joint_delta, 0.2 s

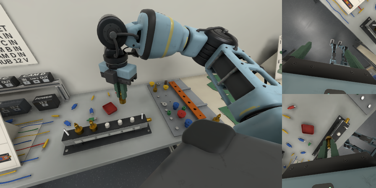R joints 134 44 -87 107 -75 99 -48, 475 -199 176, -1 0 -100, -92 -39 1, 12. L joints 148 58 -81 112 119 -114 61, 399 290 292, 0 0 -100, 0 -100 0, 110. Torso joints 378. Base. Head -40 40. Camera 190 -55 440, 59 -49 -64, -64 -77 0

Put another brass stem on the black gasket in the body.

R500429502489506485559495 L499500500501500501500500 B500500500
